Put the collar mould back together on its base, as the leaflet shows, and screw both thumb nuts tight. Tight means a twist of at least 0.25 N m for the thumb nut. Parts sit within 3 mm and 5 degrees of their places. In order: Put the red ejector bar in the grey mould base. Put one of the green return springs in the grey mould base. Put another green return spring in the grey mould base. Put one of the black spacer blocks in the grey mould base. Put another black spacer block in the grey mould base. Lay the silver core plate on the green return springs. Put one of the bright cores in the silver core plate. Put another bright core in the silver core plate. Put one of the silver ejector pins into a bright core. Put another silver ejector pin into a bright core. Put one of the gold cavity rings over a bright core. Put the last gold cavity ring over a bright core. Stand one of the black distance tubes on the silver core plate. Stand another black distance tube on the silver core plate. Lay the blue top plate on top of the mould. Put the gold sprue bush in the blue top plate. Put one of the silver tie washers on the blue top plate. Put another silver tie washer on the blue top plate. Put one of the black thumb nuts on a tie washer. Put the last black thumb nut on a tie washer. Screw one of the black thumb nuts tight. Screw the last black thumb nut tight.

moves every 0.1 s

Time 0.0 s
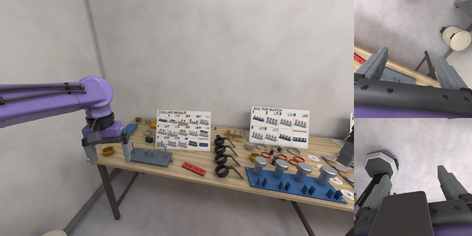C524 R637568331500600500600500510094e576513273 L448572338500600500400500490094e424512257 E494525

hold
R500497500 L500498500
R500491500e500491500 L500491500e500491500
R500482500e500482500 L500482500e500482500
R500473499e500474500 L500473500e500474500
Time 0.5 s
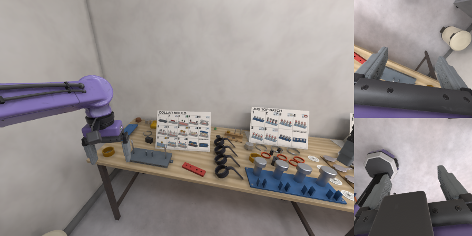C524 R637567331500600500600500510094e576513272 L448572338500600500400500490094e424512257 E494525

R500467499e501472499 L500467499e501472499
R500467499e501473499 L500467499e501472499
R500471500e501473500 L500470500e500473499
R500473500e500473500 L500473500e500473500
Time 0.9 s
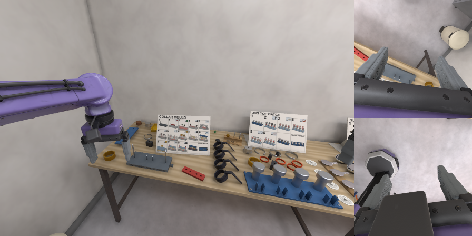C524 R637566331500600500600500510094e576513272 L448571338500600500400500490094e424512257 E494525

R500474500e500473500 L500474500e500473500
R500475500e499473500 L499476500e500473500
R500481500e499475501 L499481500e499475501
hold
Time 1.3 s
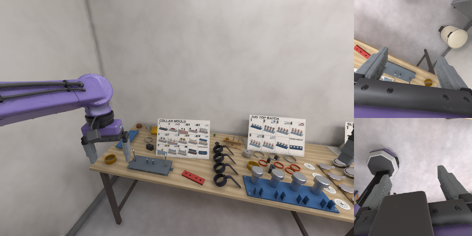C524 R637567331500600500600500510094e576513272 L448571338500600500400500490094e424512257 E494525

hold
hold
hold
hold
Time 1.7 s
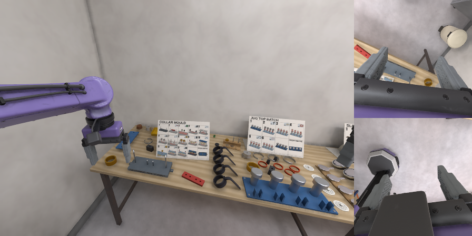C524 R637568331500600500600500510094e576513273 L448573338500600500400500490094e424512257 E494525

hold
hold
E502512
E507538
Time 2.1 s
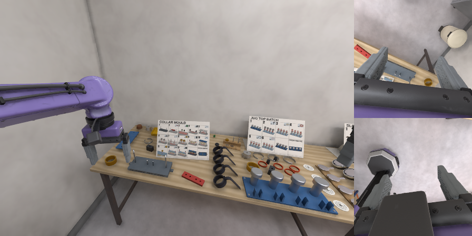C524 R637568331500600500600500510094e576513273 L448572338500600500400500490094e424512258 E494526

E514571
E519596
E520603
E517587
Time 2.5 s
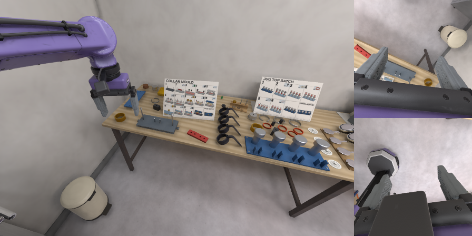C540 R641563328500600500600500505094e578508273 L453567344500600500400500495094e425506265 E497541

hold
hold
hold
hold
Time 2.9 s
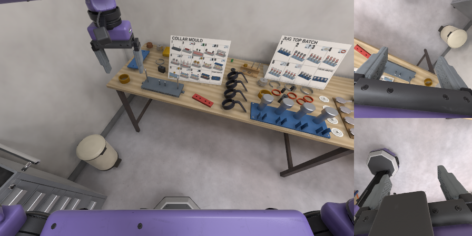C554 R645559326500600500600500501094e580504274 L458563350500600500400500499094e427503272 E500555

hold
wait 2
B501500499
B508500496
B519500491
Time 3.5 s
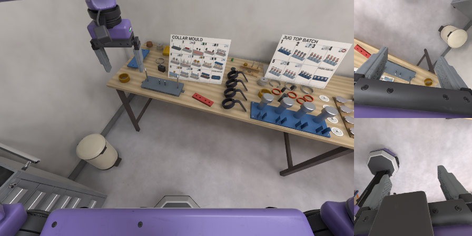C554 R646559326500600500600500501094e580504274 L458563350500600500400500499094e427503273 E500555

B531500484
R500502506 B542499478
L501503506 B552499472
R501502503 L502502504 B561498469
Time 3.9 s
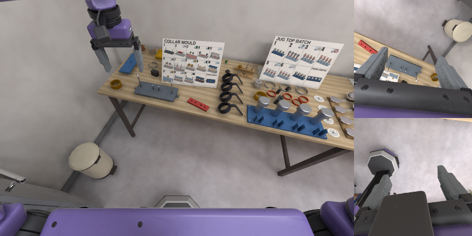C554 R645558326500600500600500501094e580504274 L458563350500600500400500499094e427503273 E500555

B567498467
B571498464
B572498464
B571498463
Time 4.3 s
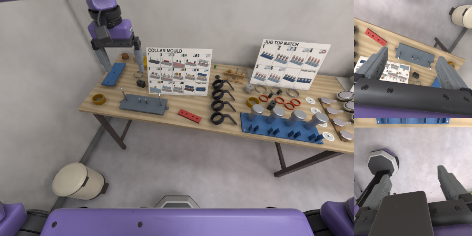C554 R645559326500600500600500501094e580504274 L458564350500600500400500499094e427503273 E500555

R501500500 B567498465
B562498468
B554498472
B545499478
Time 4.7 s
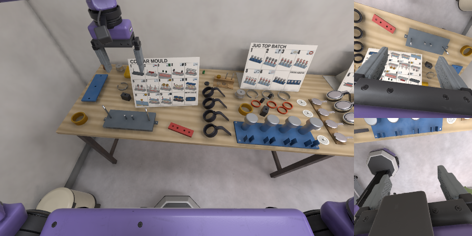C554 R646559326500600500600500501094e580504275 L458564350500600500400500499094e428503275 E500555

B534499484
R498498497 L498498496 B522499490
B510500495
hold
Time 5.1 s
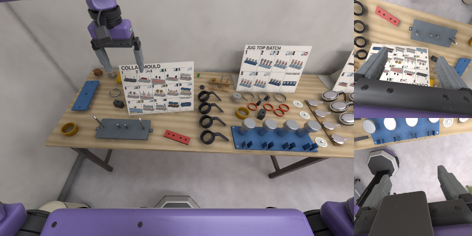C554 R645559326500600500600500501094e580504272 L458564350500600500400500499094e427503271 E500555

hold
hold
hold
hold
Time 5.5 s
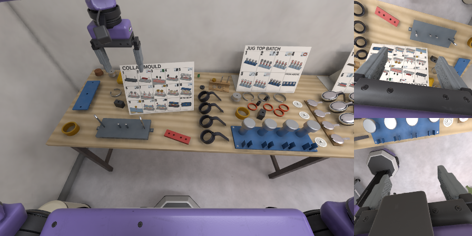C554 R645559326500600500600500501094e580504274 L458563350500600500400500499094e427503273 E500555

hold
hold
hold
hold
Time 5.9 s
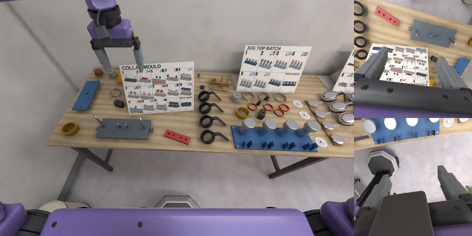C554 R645559326500600500600500501094e580504274 L458563350500600500400500499094e427503272 E500555

hold
hold
L508508500500506500500
L517517498500512500500
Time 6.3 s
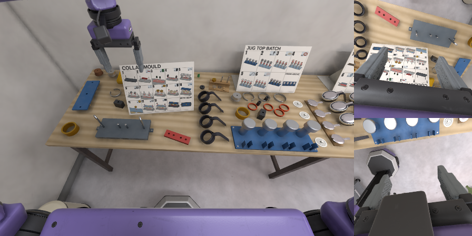C554 R645559326500600500600500501094e580504273 L458564350500600500400500500094e427503272 E500555

L529530497500521500500
L537538496500527500500
L542546496500532500500
L544550496500534500464
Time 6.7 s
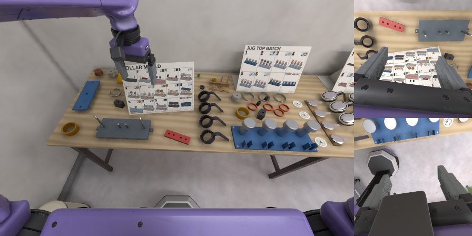C554 R645559326500600500600500501094e580504274 L469575349500600500404500527094e429505277 E500555

L543553496500535500500
L541555496500535499500e511520530
L539557496500535499500e511523532
L536559497500535499500e511526532
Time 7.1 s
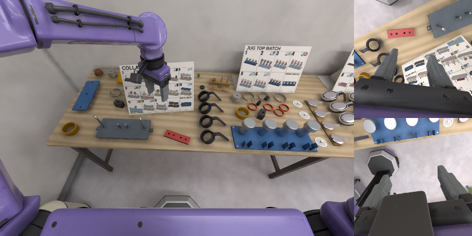C554 R645559326500600500600500501094e580504274 L481591348499600499419500559058e433511287 E500555

L533561497501535499500e514528532
L531563497501535499500e515531531
L527564497501535499500e514534530
L524565498500535500500e514538530
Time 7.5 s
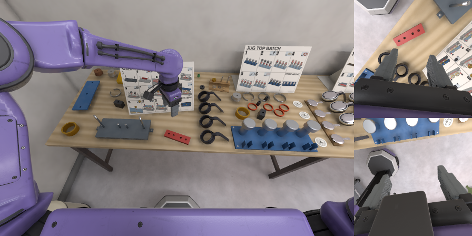C554 R645559326500600500600500501094e580504274 L494614347500600500453500588058e438521297 E500555

L519566499500535500500
L515567499501535500500
L511569499501535499500
L507568499501535499500
